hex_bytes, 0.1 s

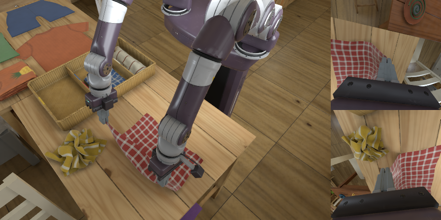R -227 663 468, -11 97 -20, 70 22 68, 1. L -12 664 242, -14 97 -20, -70 -24 -67, 2. Base. Camera 831, 0 79 61, 100 1 0

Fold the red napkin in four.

800800800800800800FFF800800800800800800F8F800800800
